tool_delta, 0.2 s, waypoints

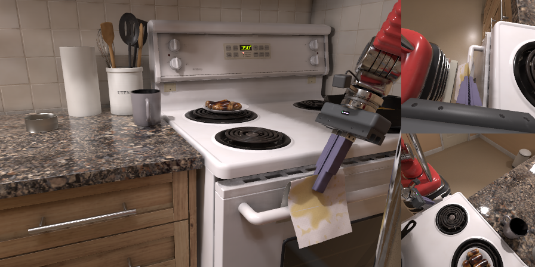R 237 270 540, -43 89 -16, -35 0 94, 2. Camera 1138, 0 29 96, 100 0 0

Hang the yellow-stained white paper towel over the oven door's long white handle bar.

R500499501500500500540
